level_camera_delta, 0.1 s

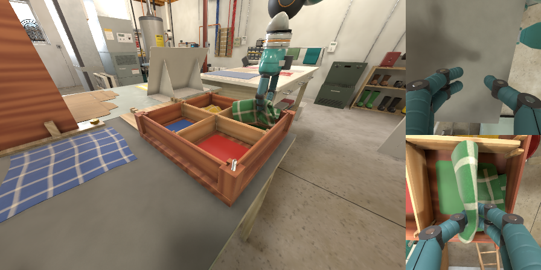R 181 143 401, 0 100 0, 60 0 80, 0, tips 0 -10 147, 12 6 147, -12 6 148. L -258 148 -81, 0 100 0, 73 0 -68, 30, tips 0 24 146, 12 -23 147, -12 -23 147. Base. Head -46 32. Camera 250, 0 53 85, 100 0 0

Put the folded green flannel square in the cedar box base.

R497502495500495500500t500528484i500479489m500477487 L500500500500500500501t500500500i500500500m500499500 B500500500
